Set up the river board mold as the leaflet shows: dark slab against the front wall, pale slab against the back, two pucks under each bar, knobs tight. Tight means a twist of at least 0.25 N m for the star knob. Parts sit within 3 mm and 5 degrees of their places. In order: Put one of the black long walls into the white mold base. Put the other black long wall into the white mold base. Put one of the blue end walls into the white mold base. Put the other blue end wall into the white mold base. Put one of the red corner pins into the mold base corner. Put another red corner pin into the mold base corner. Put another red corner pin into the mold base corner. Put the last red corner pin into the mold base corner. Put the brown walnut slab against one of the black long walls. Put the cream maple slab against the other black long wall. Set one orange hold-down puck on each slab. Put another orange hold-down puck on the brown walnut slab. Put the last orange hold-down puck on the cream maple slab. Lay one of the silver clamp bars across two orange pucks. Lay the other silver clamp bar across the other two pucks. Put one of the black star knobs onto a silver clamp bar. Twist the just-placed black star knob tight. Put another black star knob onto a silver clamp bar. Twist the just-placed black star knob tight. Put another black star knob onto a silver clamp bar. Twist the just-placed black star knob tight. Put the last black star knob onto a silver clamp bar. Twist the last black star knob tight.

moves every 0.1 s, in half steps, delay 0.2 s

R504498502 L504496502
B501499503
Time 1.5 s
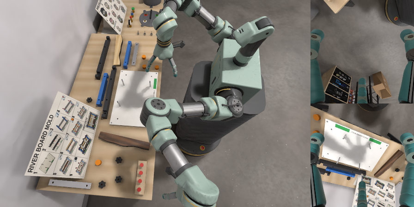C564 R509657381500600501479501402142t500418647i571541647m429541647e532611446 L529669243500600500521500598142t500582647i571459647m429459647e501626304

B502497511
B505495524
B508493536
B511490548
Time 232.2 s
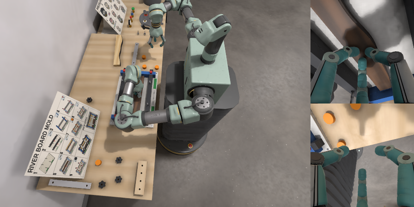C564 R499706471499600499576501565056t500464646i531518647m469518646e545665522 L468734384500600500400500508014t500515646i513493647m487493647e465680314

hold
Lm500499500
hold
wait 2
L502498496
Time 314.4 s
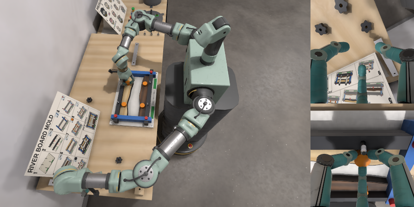C564 R448731405499600500556500583024t500481645i516510646m481512646e477657469 L421710250500600501491501400056t500536647i531482647m469482647e492659256

R502500501
hold
hold
R503498504
R502498505
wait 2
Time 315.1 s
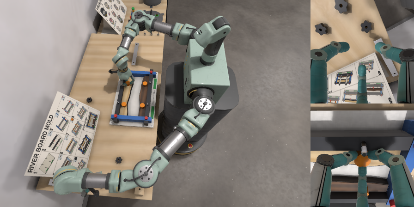C564 R448731405499600500556500583024t500481645i516510646m481512646e477658468 L422710250500600501491501400056t500536647i531482647m469482647e492659256

R503498504
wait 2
Rt500514494i479489488m522488488
Rt500501500i499500500m501500500
Rt500499500i501501500m499501500
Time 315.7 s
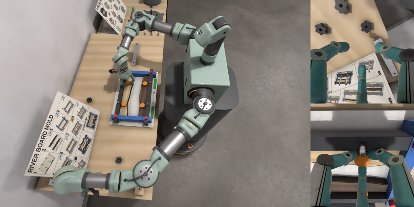C564 R448732405499600500556500583024t500481645i516510646m481512646e477658469 L422710250500600501491501400056t500536647i531482647m469482647e492659256

Rt500498500i502501500m498501500
Rt500497499i503501499m498501499
Ri503501500
Ri503501500m499501500
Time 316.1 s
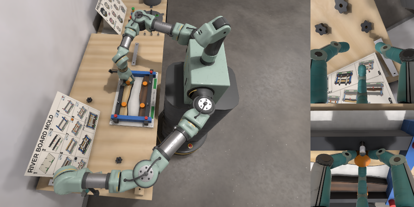C564 R448731405499600500556500583029t500479646i518512647m478513647e477658469 L422710250500600501491501400056t500536647i531482647m469482647e492659256

Ri503501501
R504496502i504501501m501500500
R503494504
hold
hold
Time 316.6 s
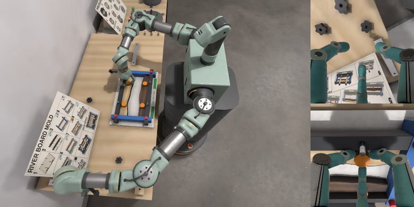C564 R449731405499600500556500583033t500477645i519513646m477514646e477658469 L422710250500600501491501400056t500536647i531482647m469482647e492659256

Ri503500500
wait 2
R504494502i502499501
R504488502
R504478502
R504468502
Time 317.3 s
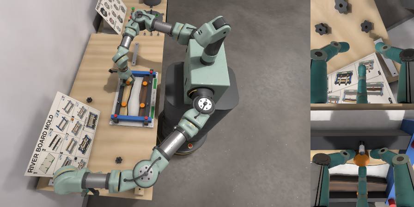C564 R449731406499600500556500583034t500477645i521513646m477514646e477657469 L422710250500600501491501400056t500536647i531482647m469482647e492659256

R502454501t500499501i501501500
R503440499t500498501m500500501
R504430502t500497501
R507426508t500497501i501501500m498500501
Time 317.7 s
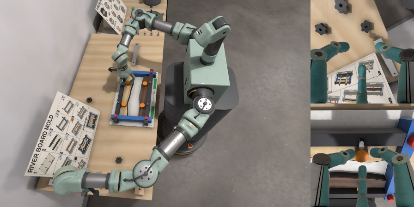C564 R449727406499600500556500583035t500476645i523513647m477514646e477654469 L421710250500600501491501400056t500536647i531482647m469482647e492659256

R508436527500510500500m499500500
R513450548498520499500t500497500i502501500m498501500
R515470574498530499500
R516488590500536500500t500497500i503502500m497502500
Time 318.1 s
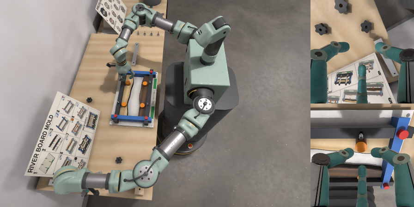C564 R449716406499600500557501582039t500473647i524514647m476514647e479647471 L422710250500600501491501400056t500536647i531482647m469482647e492659256

R515498601500540500500
R515502603500542500500t500497500i503502500m497502500
R513500607500542500500
R514500610501542498500t500497500i502501500m497501500
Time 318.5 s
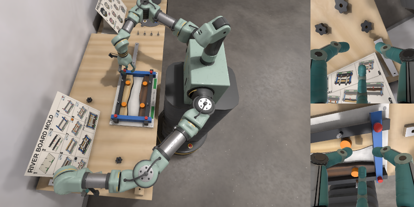C564 R451712417499600499569501572044t500470647i526515647m474515647e485646482 L422710250500600501491501400056t500536647i531482647m469482647e492659256

R513502611501542498500
R513506611501542498500t500497500i502501500m498501500
R513508607500542500500i502501500
R514508605502542501500t500497500i503502500m498502500
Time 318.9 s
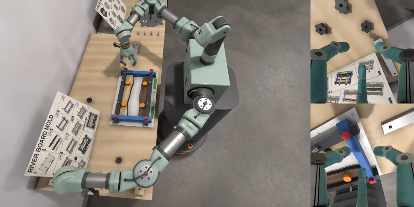C564 R453713437500600500586501551051t500467647i529517647m471517647e495648494 L422710250500600501491501400056t500536647i531482647m469482647e492659256

R515506603502542501500
R515504603500542500500t500497500i503502500m497502500
R514504605500542500500
R514506605500542500500t500497500i502501500m497501500
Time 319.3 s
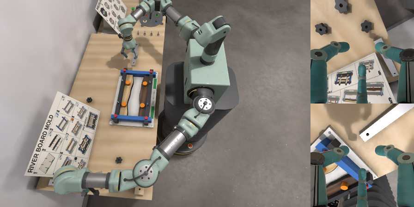C564 R455714455499600500596501529057t500463647i532518647m469518647e506650504 L422710250500600501491501400056t500536647i531482647m469482647e492659256

R515516601502542501500
R513528591500538500500t500499500
R511550569500526500500
R507570547
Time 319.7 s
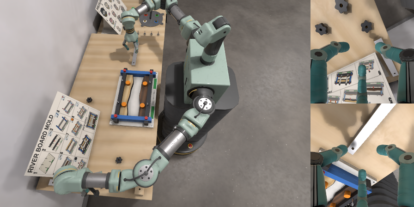C564 R457716472499600500600501504063t500460647i534520647m466520647e516652512 L422710250500600501491501400056t500536647i531482647m469482647e492659256

R503584524e497532501
R501588512
R499580506
R503568504
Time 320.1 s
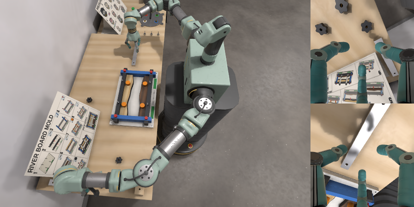C564 R458726482500600500600500493063t500460647i534520647m465520647e521657514 L422710250500600500491500400056t500536647i531482647m469482647e492659256

R503554504
R505544503
R505532503
R504520502
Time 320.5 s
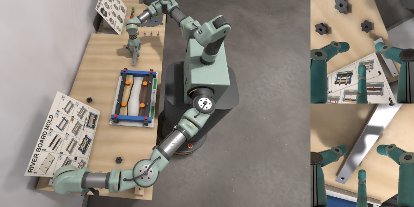C564 R458739483500600500600500493063t500460647i534520647m465520647e520662514 L421710250500600500491500400056t500536647i531482647m469482647e492658256

hold
R502502501
hold
hold
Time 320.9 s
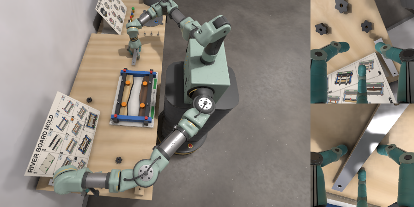C564 R459743483500600500600500493063t500460647i534520647m465520647e520664514 L422710250500600500491500400056t500536647i531482647m469482647e492658256

Rm500500499
hold
R503500499i501500500
hold
hold
Ri501501500
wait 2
Rt500505500i496498500m504498500
R503498504
Rt500505500
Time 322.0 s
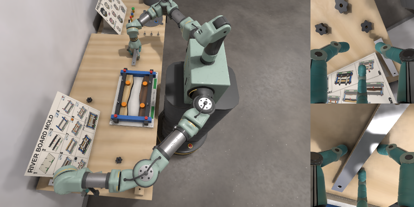C564 R459744483500600500600500493064t500460647i535520646m466520646e519664514 L422710250500600500491501400056t500536647i531482647m469482647e492658256

Rt500505500i496498500m504498500
Rt500505500i496498500
Rt500505500i496498500m504498500
Rt500505500i496498500m504498500
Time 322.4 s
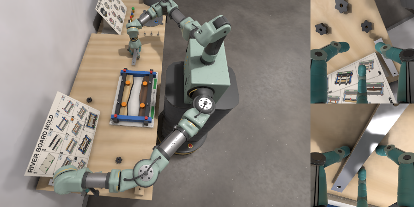C564 R459744483500600500600500493054t500466647i531518646m470517646e520664514 L422710250500600500491500400056t500536647i531482647m469482647e492658256

Rt500499500i496498500
Ri496498500m503498500
Ri496498500m503498500
Ri496498500m503498500
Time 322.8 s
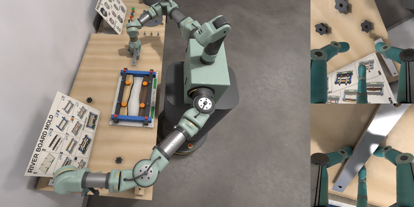C564 R458743483499600500600501493045t500470647i527516646m474515646e520664514 L421710250500600500491501400056t500536647i531482647m469482647e492658256

Ri496498500m503498500
Rt500501500i496498500m503498500
Ri496497500m503498500
Ri496497500m499500500
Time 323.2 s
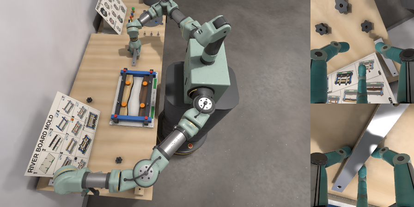C564 R459744483499600500600501493040t500468647i522513646m477513646e520664514 L422710250500600500491501400056t500536647i531482647m469482647e492658256

Rt500502500i499499500m501499500
Rt500514495i485491492m515491492
Rt500526488i472483481m530482481
Rt500533482i466478472m534479473
Rt500533482i478479480m522480481
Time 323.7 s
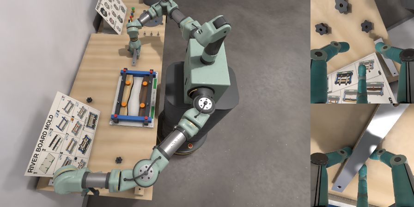C564 R459744483500600500600500493028t500470646i514511644m485511644e520664514 L422710250500600500491500400056t500536647i531482647m469482647e492658256

Rt500535481i483478484m516479485
Rt500533483m516478485
Ri484477483m515477484
hold
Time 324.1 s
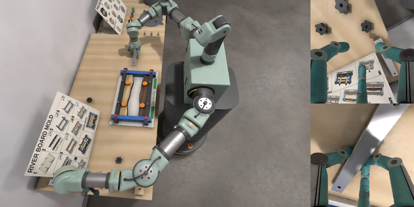C564 R459744483499600500600501493019t500471646i505511641m494511641e520664514 L421710250500600500491500400056t500536647i531482647m469482647e492658256

Rt500534482i485476483m514476484
hold
Ri486476484m513476485
hold
Rt500534481i488475484m512475485
hold
R500494500i489475485m510475486
Rt500534483i478481478m521481479
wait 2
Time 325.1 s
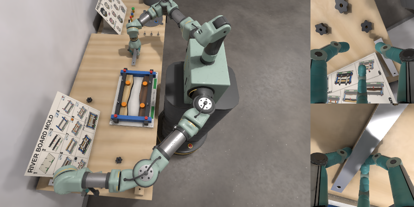C564 R459744483500600500600500493019t500470646i506510642m494510641e520664514 L422710250500600500491500400056t500536647i531482647m469482647e492658256

hold
R503490499
R503486499
R504476497
R504468497
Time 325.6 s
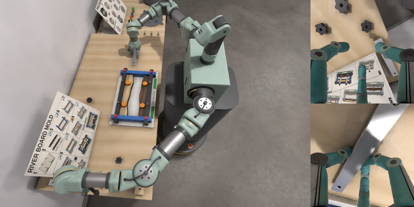C564 R458743483500600500600500493019t500471646i505510641m495510641e520664514 L422710250500600500491500400056t500536647i531482647m469482647e492658256

R503456499
R502446501
R499434502
R499426502
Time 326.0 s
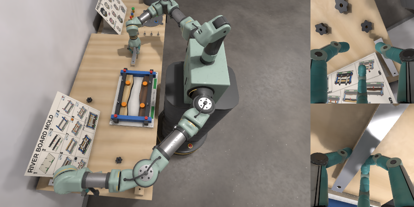C564 R459739483500600500600500493019t500471646i505510641m495510641e520663514 L421710250500600500491500400056t500536647i531482647m469482647e492658256

R502416501
R504408500
R506402497
R504404493
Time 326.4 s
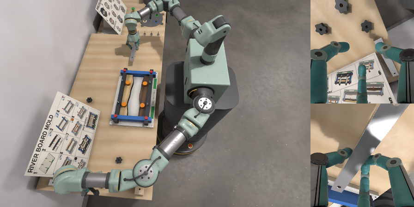C564 R458727483499600500600501493019t500471646i505510641m495510641e521658515 L421710250500600500491500400056t500536647i531482647m469482647e492658256

R504418484500492500500
R503436472500484500500
R506460458500474500500
R507478445500468500500
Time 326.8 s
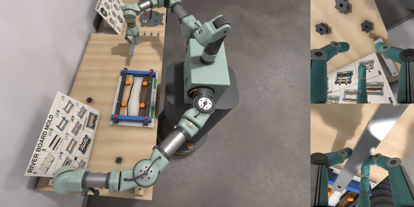C564 R459712482499600500600501495019t500471646i505510641m495510641e522652515 L422710250500600500491500400056t500536647i531482647m469482647e492658256

R509490437500464500500
R510494435500462500500
R510496435500462500500
R510496435500462500500
